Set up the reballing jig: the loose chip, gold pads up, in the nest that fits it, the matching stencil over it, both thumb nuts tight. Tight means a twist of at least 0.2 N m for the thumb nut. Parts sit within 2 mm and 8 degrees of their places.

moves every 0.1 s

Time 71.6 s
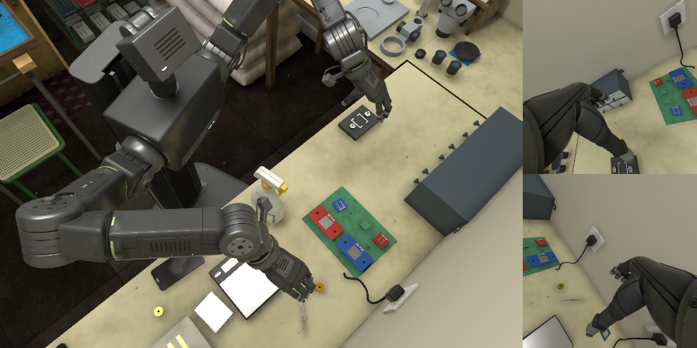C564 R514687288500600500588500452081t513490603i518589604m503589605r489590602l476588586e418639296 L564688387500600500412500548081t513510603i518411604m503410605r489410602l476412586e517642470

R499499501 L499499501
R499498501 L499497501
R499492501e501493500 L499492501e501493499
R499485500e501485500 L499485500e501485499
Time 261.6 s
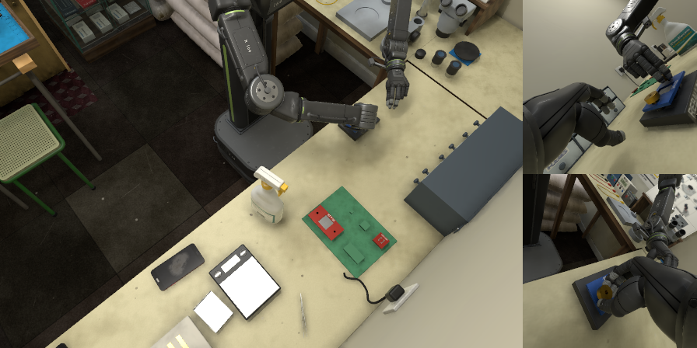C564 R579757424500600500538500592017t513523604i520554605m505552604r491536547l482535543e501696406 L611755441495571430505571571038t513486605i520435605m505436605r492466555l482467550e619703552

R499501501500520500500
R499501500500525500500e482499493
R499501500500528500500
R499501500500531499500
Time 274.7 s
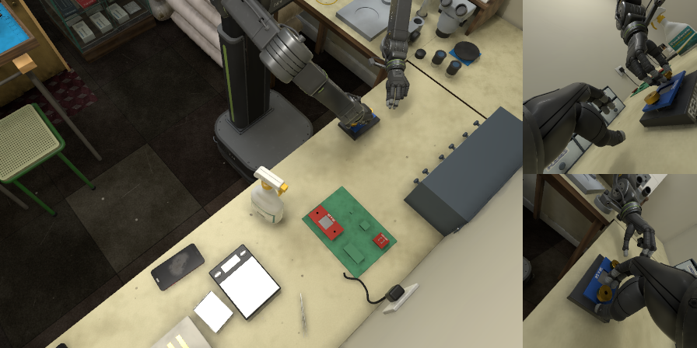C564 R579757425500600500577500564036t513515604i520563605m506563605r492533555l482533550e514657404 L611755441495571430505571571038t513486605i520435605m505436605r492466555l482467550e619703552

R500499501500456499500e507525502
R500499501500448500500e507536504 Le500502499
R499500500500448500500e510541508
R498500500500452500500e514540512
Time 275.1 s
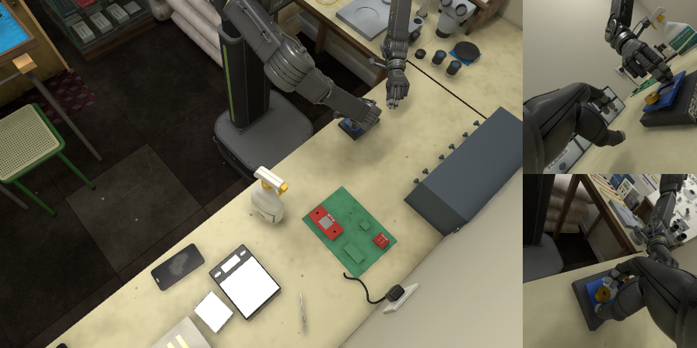C564 R579757425501600500527499596036t513515604i520563605m506563605r492533555l482533550e516667405 L611755441495571430505571571038t513486605i520435605m505436605r492466555l482467550e619703552

R498500500500456500500e518532517
R498500501500462500500
R499499501500468500500
R499499502500479500500
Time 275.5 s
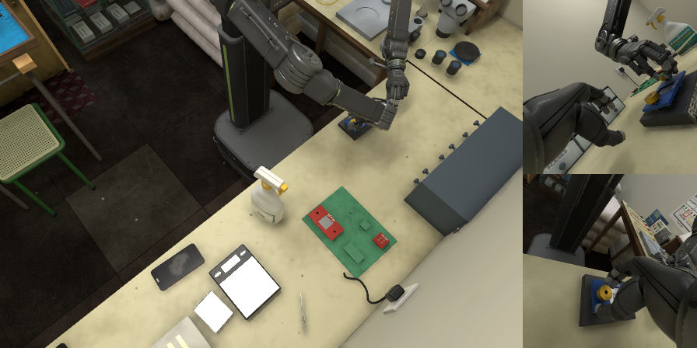C564 R579757425500600501482499598036t513515604i520563605m506563605r492533555l482533550e523675410 L611755441495571430505571571038t513486605i520435605m505436605r492466555l482467550e619703552

hold
hold
hold
hold
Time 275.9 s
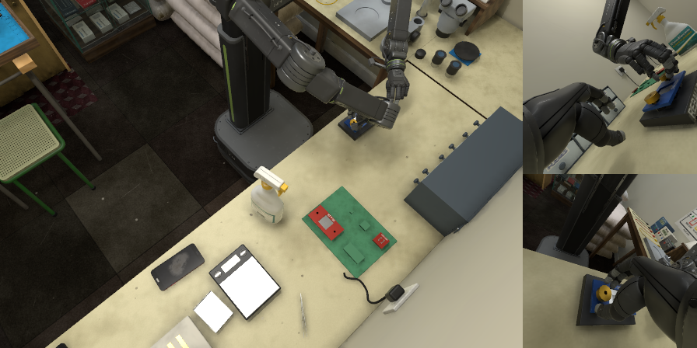C564 R579757425500600501477499597036t513515604i520563605m506563605r492533555l482533550e525676412 L611755441495571430505571571038t513486605i520435605m505436605r492466555l482467550e619703552

hold
Rt500502500i500497500m500497500
R499499500500501500500t500505500i500495500m500495500
R498499500500502500500
Rt500504500i500495500m500495500
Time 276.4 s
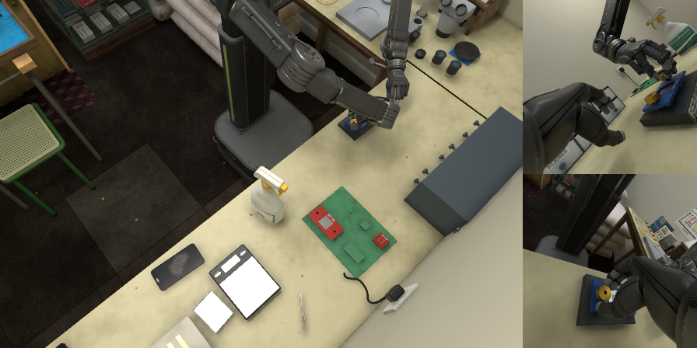C564 R579757425500600501478499598027t513519604i520559605m505559605r492533555l482533550e524676412 L611755441495571430505571571038t513486605i520435605m505436605r492466555l482467550e619703552

R498500500500503500500t500503500i500495500m500495500
R499500500500504500500t500503500m500495500
R499500501500505500500t500504500i500495500m500495500
R499499501499506500500i500501500m499500500
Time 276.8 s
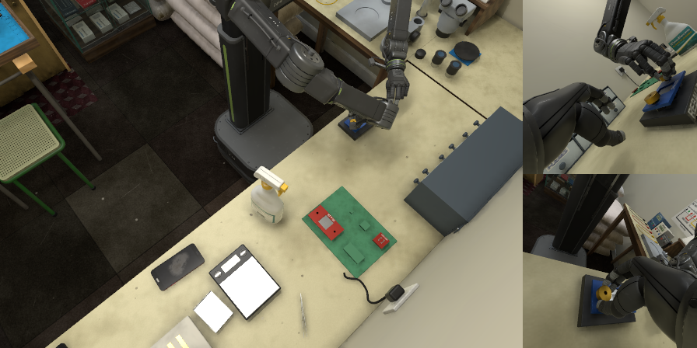C564 R579757425500600501482499598021t513521604i520556606m506555605r492533555l482533550e524676411 L611755441495571430505571571038t513486605i520435605m505436605r492466555l482467550e619703552

R499500500500512500500t500503499i499498499m500498499
R499500500500518500500t501510497i499495498m500495497r500501499l500500499e486501489
R499500500500525500500t501516495i499491497m500492497r500500497l500500498
R499499500500529500500t502517495i499490497e476500484
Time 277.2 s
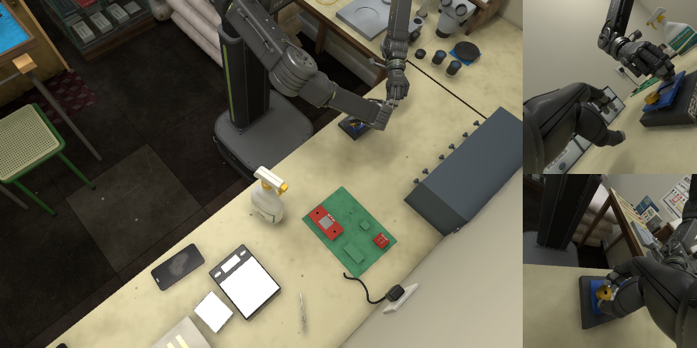C564 R579757425499600500506500600018t512523604i520555605m505552604r492534553l482533549e519675408 L611755441495571430505571571038t513486605i520435605m505436605r492466555l482467550e619703552

R498499499500533499500t502514496i498491498m499495498l501500498
R498499499500537499500t503511497i498493498m500497499r500500498l501500498
R498499499500541499500t504513497i498492498m500496499r500500498
R498499500500544500500t504515496i499491497m500495498r500500498l500500498
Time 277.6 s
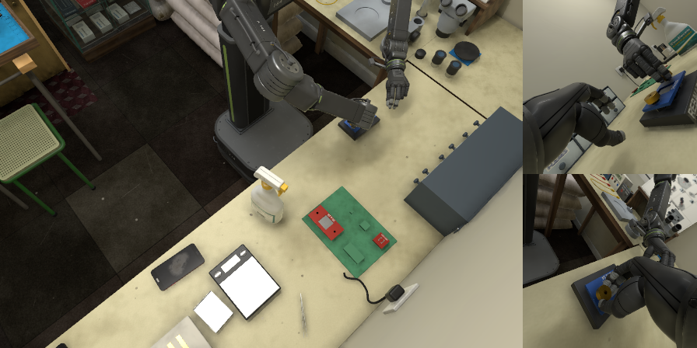C564 R579757425500600500549500587017t511524604i520555605m505552604r492533551l483533546e510672402 L611755441495571430505571571038t513486605i520435605m505436605r492466555l482467550e619703552

R498500500500546500500i499490497r500500498l500500498
R498500501500546500500t505517495i498489497m500493498r500500498
R498499501500539499500r500501498l500500498
R498499501500530499500
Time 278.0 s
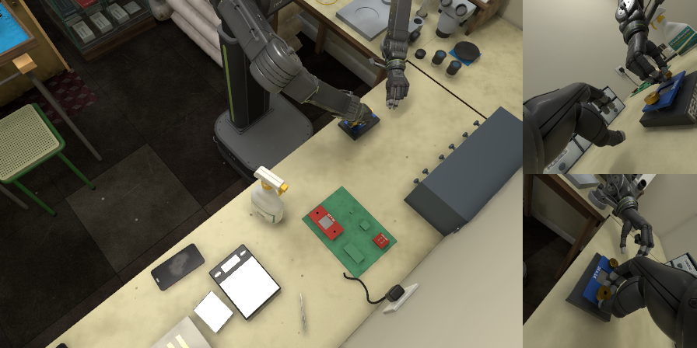C564 R579757424500600500586500552016t511523604i520554605m505551605r492534549l482533544e509662400 L611755441495571430505571571038t513486605i520435605m505436605r492466555l482467550e619703552

R498499501501523499500
R499499502501520500500e514483508
R499499501500522500500r499501499l500501500e509490506
R498500501499531501500 Le501499498
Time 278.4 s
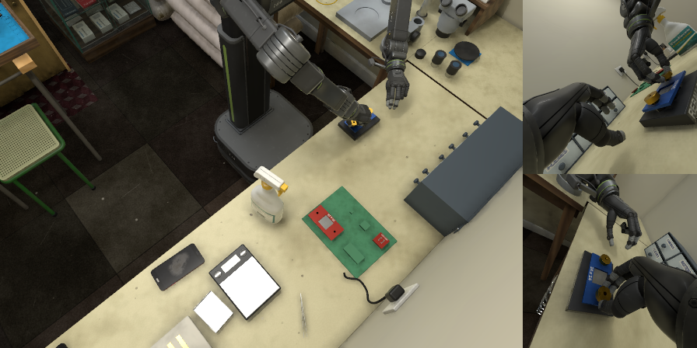C564 R579757424501600501596498526016t511523604i519553605m505550605r492535548l482534544e512655403 L611755441495571430505571571038t513486605i520435605m505436605r492466555l482467550e619703552

R498500501499540501500e501504500
R498500501499546501500t507519494m499496498r500501499l500501499e493517495
R498501501499548501500e485534491 Le500502499
R498501501500547501500e484545492
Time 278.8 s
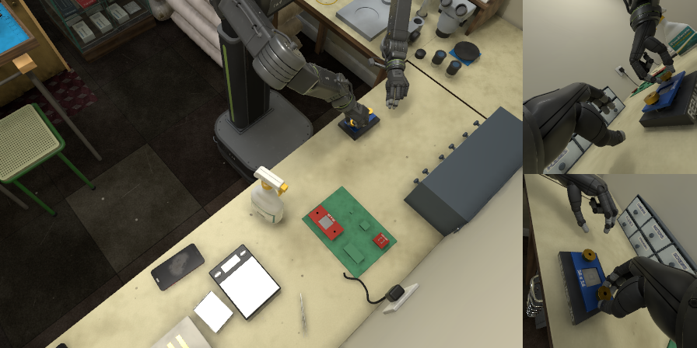C564 R579757424501600500596499472016t511523604i519553605m505550604r492536547l482535543e510660401 L611755441495571430505571571038t513486605i520435605m505436605r492466555l482467550e619703552

R498500502500546502500e492544498
R498501502500544501500
R499501502500541501500e514525510
R499501502499538500500e520514512
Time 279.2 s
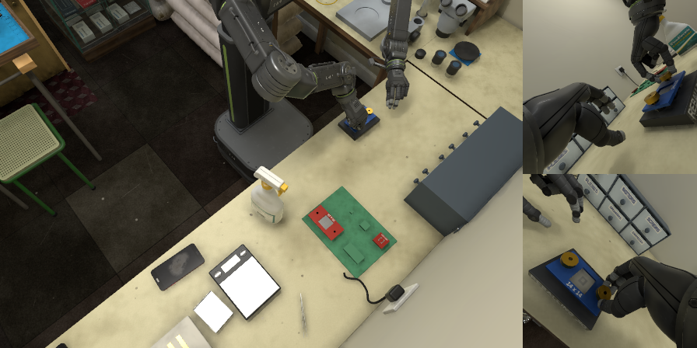C564 R578757424500600501569501428016t512523604i519554605m504550604r492536547l482535543e509672402 L611755441495571430505571571038t513486605i520435605m505436605r492466555l482467550e619703552

R500500502499535500500
R501500502499530500500e525502515
R501500502500525500500e523498514
R501500502500516500500
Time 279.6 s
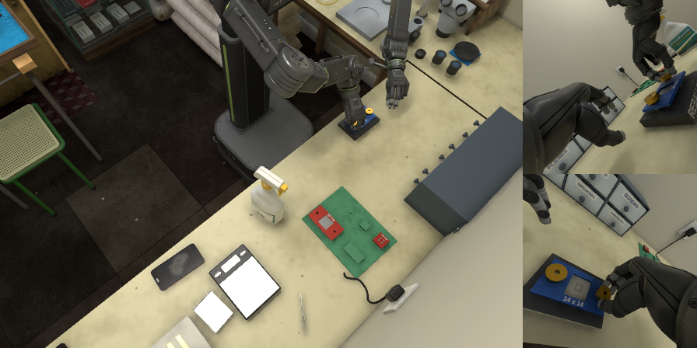C564 R578757424500600500540500408016t512523604i519554605m504550604r492536547l482535543e517674406 L611755441495571430505571571038t513486605i520435605m505436605r492466555l482467550e619703552

hold
hold
hold
Rt504514496i499493498m500497499
R501500501500498500500t501505499i500497500m500499500
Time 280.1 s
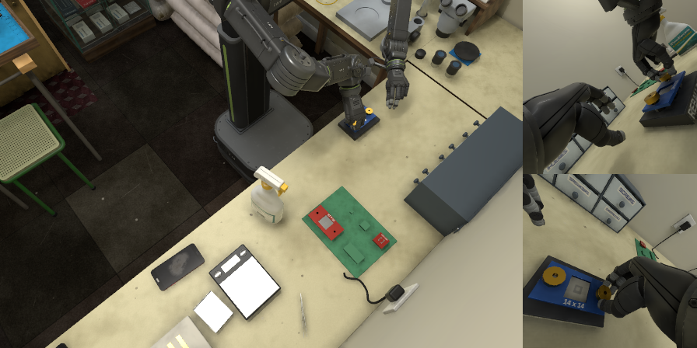C564 R578757424500600500536500407016t512523604i519554605m504550604r492536547l482535543e518673407 L611755441495571430505571571038t513486605i520435605m505436605r492466555l482467550e619703552

Rt500499500i500501500m500501500
R501499500500497500500t500499500i500501500m500501500
R501499501500496500500t501498500i500502500m500502500
R500499501500494500500t501498500i500503500m500503500
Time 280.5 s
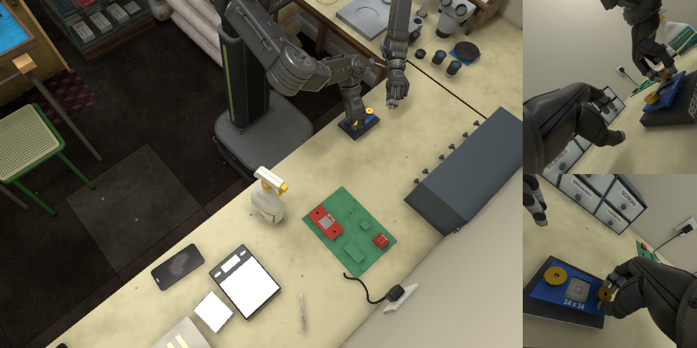C564 R579757424500600500540500408021t511520604i519556605m504552605r492536547l482535543e518673407 L611755441495571430505571571038t513486605i520435605m505436605r492466555l482467550e619703552

R500500501500487500500t501495500i500506500m500508500r500500501l500500501
R499500501500479500500t501493500i500507500m500512500r500498503l501498502
R499500500500469500500t501496500m501510500r500499505l500499503
R499499500500462500500m501505500r500499503l501498504e477493486
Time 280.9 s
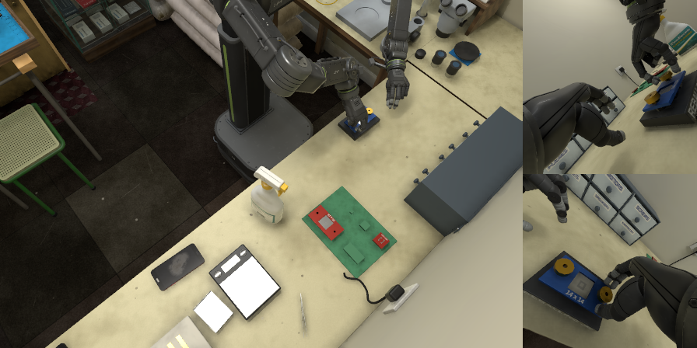C564 R579757424499600499563500422036t513515604i520563606m505564605r492534550l482533545e515671405 L611755441495571430505571571038t513486605i520435605m505436605r492466555l482467550e619703552

R499499500501456500500r500500502l500499505e471495484
R499499500501451500500r500500502e468496484
R499499499501447499500e479485489
R499499499500443499500r500500502
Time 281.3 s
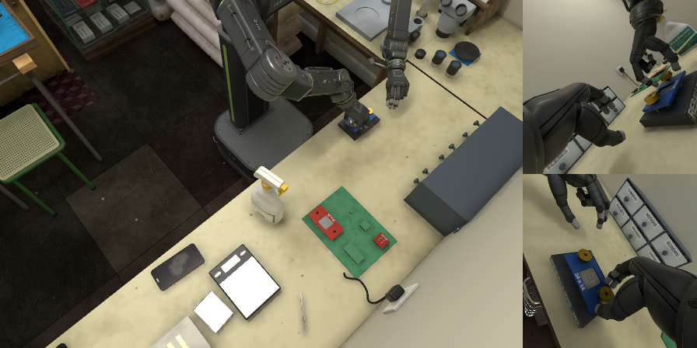C564 R579757424499600500596501470036t513515604i520563606m505564605r492534553l482532549e506669400 L611755441495571430505571571038t513486605i520435605m505436605r492466555l482467550e619703552

R499499500501441499500r500500502
R499498500501442499500
R500497500501452499500r500500502l500500501
R500497499501465499500e521482512
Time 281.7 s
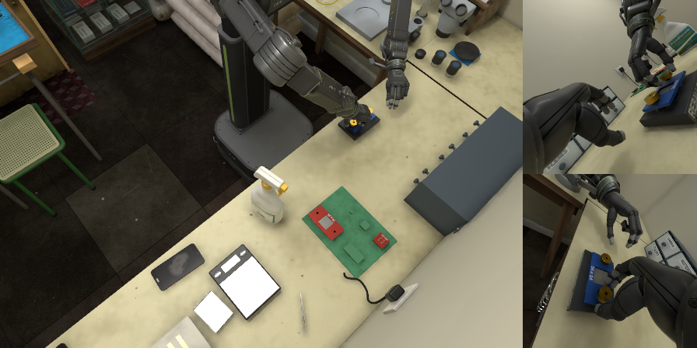C564 R579757425501600500594500534036t513515604i520563606m505564605r492534555l482532550e511658402 L611755441495571430505571571038t513486605i520435605m505436605r492466555l482467550e619703552

R499498500500474500500e514494508
R497500500500478501500
R497500500500479501500
R499500500500475501500e506508503
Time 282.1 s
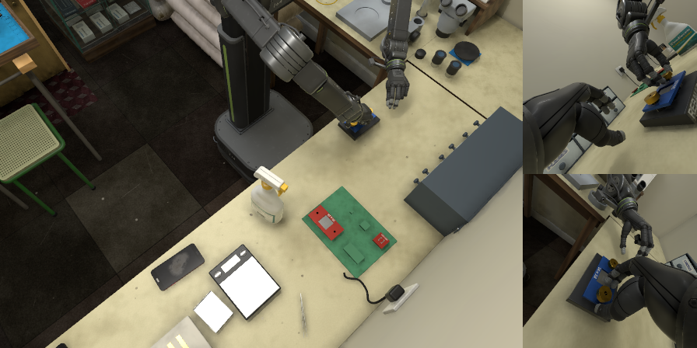C564 R579757425500600500581500558036t513515604i520563606m505564605r492534555l482532550e514656404 L611755441495571430505571571038t513486605i520435605m505436605r492466555l482467550e619703552

R500499501500464500500e504519501
R500499501500453500500e504531501 Le500501498
R498499500500448500500e506538504
R497500499500449500500e510541508
